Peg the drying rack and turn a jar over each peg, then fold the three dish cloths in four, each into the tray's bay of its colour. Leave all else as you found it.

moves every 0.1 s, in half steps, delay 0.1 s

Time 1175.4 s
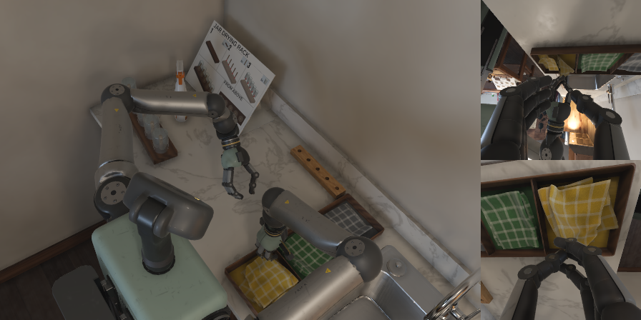C550 R545827429506600508419509442000t500501642i523498645m500515646r477497645e576724367 L523805469532566433590500543031t500525645i523477647m500477646r477477646e424744501

hold
hold
hold
Rt500497501i500503501m500498500r500505501
hold
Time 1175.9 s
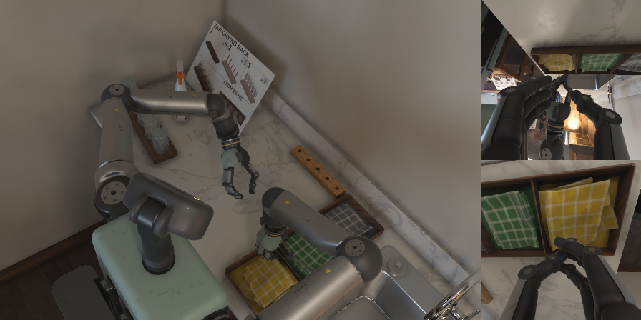C550 R545827429505600508419509442000t500501642i523498645m500515646r477497645e576724367 L523805469532566433590500543031t500525645i523477647m500477646r477477646e424744501

Rt500498500i500503500
Rt500501499i500501499m500497499r500501499
Rt500503498i500499499m500497499r500499499
Rr500499499
R497504496499500502500t500494502i500507502m500503500r500508502
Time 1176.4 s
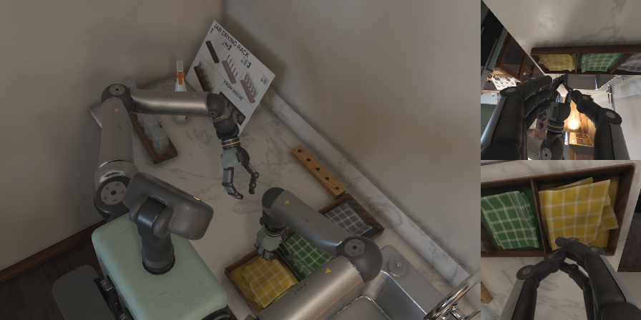C550 R545827429506600508419509442000t500500642i523501645m500514646r477501645e576724367 L523805469532566433590500543031t500525645i523477647m500477646r477477646e424744501

R497510498498500503500t500481503i500521503m500513501r500521503
R496518500496500503500t500463503i500534502m500520501r500533502
R494522499494500503500i500527500m500519500r500526500
R491524500493500505500t500474500i500517499m500515499r500517499
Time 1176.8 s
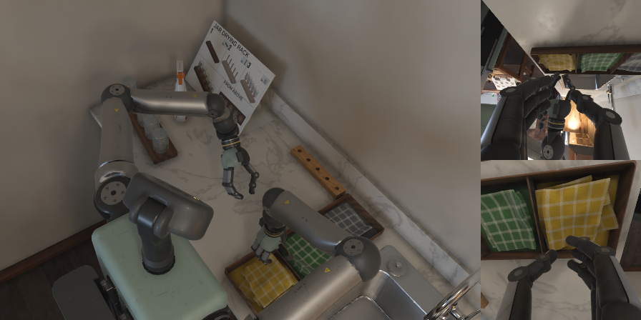C550 R544831429503600504419505442039t500474646i523527648m500531647r477527648e576727369 L523805469532566433590500543031t500525645i523477647m500477646r477477646e424744501

R491524500495500504500i500512499r500512499
R494524499496500503500
R495526497496500503500m500502500
R496526495
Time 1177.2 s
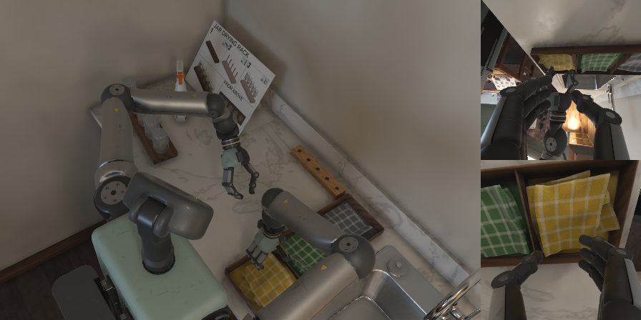C550 R543836429501600501419501442060t500461645i523538647m500539646r477537647e575730371 L523805469532566433590500543031t500525645i523477647m500477646r477477646e424744501

R497526496
R497526496
R499524497e498514508
R499524497e494510510
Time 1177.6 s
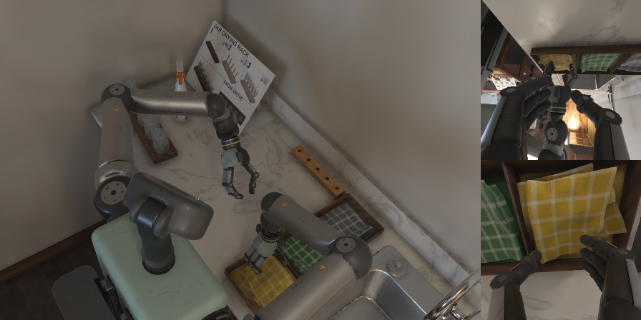C550 R543842429500600500419500442062t500460645i523539647m500539646r477539647e575735373 L523805469532566433590500543031t500525645i523477647m500477646r477477646e424744501

R497526496e498518508
R497524496e499518506
R499520497
R501516498
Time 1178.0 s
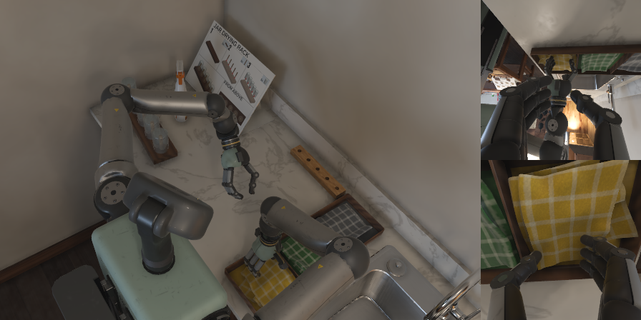C550 R542848429500600500419500442062t500460645i523539647m500539646r477539647e575738374 L523805469532566433590500544031t500525645i523477647m500477646r477477646e424744501

R499514497
R499510497t500499500
R501506498
hold
